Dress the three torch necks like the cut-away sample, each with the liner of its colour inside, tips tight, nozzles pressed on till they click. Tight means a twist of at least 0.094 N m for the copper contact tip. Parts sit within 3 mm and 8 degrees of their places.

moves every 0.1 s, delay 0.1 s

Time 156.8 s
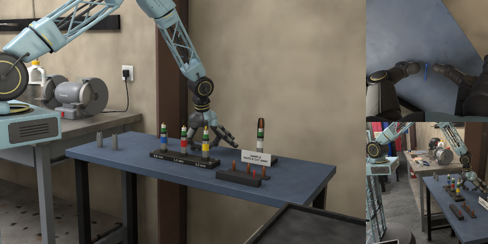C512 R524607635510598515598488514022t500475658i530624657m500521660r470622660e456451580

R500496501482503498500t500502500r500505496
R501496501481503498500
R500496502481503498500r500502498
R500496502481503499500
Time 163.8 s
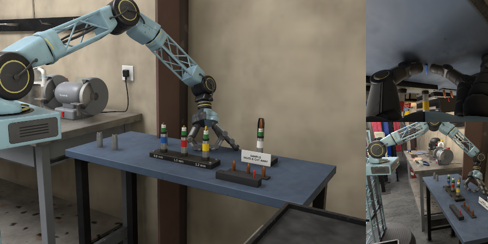C512 R526610634504591458599491491011t500480656i530620661m500515657r470619662e441477619

Rt500503500i500492506m500497500r500492506
Ri500492506m500497500r500492505
Rt500503499m500497499r500492505
Rt500503499i500492506m500497499r500492505
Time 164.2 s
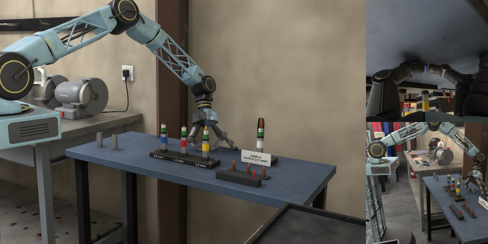C512 R526610634505591459599490491005t500483656i530618663m500511657r470608669e441477619

Rt500503500r500492505
Rt500503500m500498500r500493504
Rm500498500r500496502
Rt500503500m500497500
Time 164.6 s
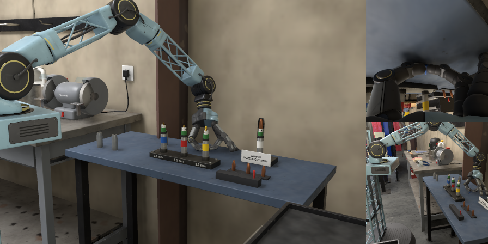C512 R526610634506591459599490491001t500485656i530617663m500509657r470600675e441477619

R499502499t500503499i500492506r500498500
R499503499m500496499
Rt500503499r500497501
hold
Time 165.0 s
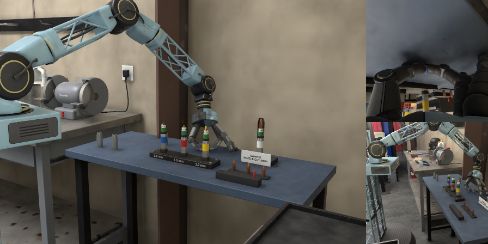C512 R526609634506591459599490491000t500486657i530616664m500509658r470597675e441477619

R499504499
hold
hold
hold
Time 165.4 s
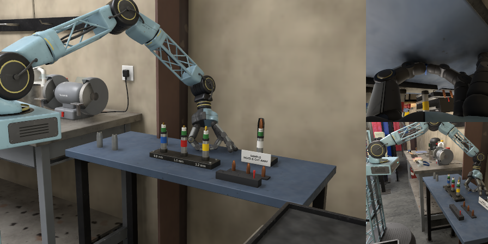C512 R526609634506591459599490491000t500486657i530616664m500509658r470595676e441477619

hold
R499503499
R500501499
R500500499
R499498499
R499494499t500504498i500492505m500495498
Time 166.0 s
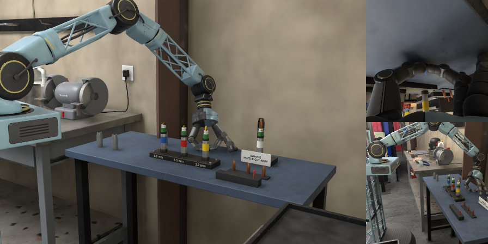C512 R526609634506591459599490491000t500486657i530615665m500509658r470595676e441477619

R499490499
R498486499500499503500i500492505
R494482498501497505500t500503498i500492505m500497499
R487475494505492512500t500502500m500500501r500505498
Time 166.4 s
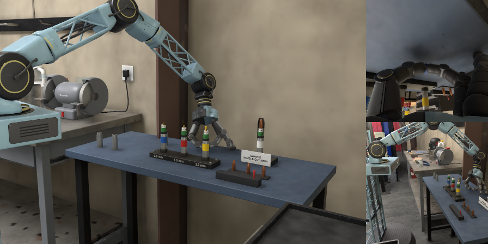C512 R525605633504591459599492492000t500487657i530606671m500507658r470595676e441473617

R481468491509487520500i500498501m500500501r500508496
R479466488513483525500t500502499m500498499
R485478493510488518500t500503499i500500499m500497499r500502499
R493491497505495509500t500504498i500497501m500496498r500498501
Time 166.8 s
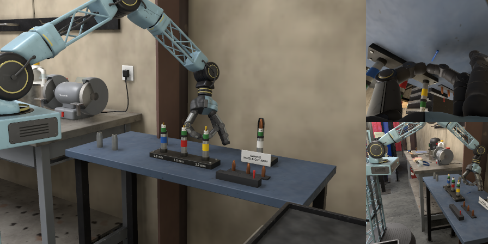C512 R518593630487594470598518512000t500488657i530602673m500508658r470602673e447460603

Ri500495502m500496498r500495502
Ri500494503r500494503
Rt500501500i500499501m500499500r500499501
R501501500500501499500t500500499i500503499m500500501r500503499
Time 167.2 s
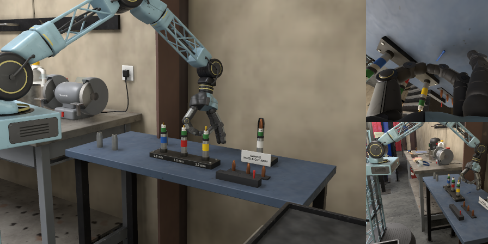C512 R517592630483594471597521514000t500488657i530597675m500508658r470597675e448460602

R506505501500503497500t500496500i500511494m500504501r500511494
R510508501501506495500t500491501i500516490m500510501r500516490
R513510502502510492500t500490502i500520487m500512501r500516490
R512511501503514490500t500492500i500515489r500516489
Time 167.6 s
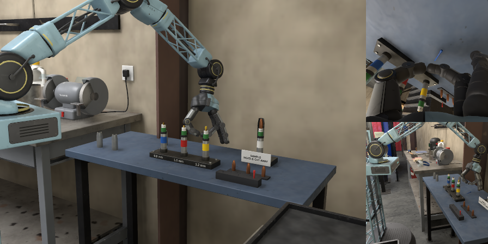C512 R520595630486595473598517508008t500483658i530610668m500514660r470610668e448462603

R511511501503515489500i500510492r500512491
R510512501504515489500i500504496
R509515501504514490500
R508516500503512492500i500505496
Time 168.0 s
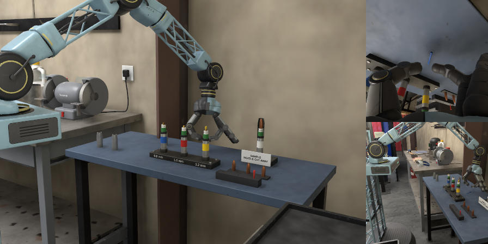C512 R524599631495598479599502488020t500477657i530621661m500521660r470624658e446462605

R505516500502506495500i500503497
R501514500501502498500i500503497
R499508500
hold
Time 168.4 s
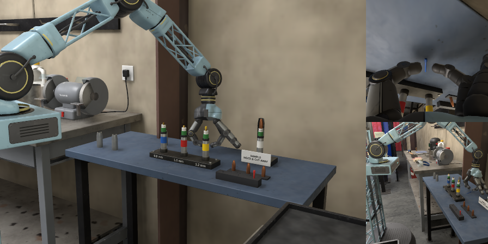C512 R526606631499598482598497480021t500477657i530624657m500521660r470623658e447464606

hold
hold
R500504500
R500509499t500502501m500499500
R500511499t500502500i500499501m500497499r500500499
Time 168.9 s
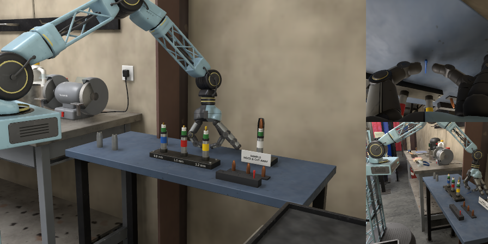C512 R526607631499598482598497480021t500477658i530624657m500521660r470623658e447465606

R500509499t500501500i500501500m500498500r500501499
R500505500m500499499r500502498
R500503500t500502499i500497502m500496498r500502498
Rt500499500i500499500m500499500r500503497
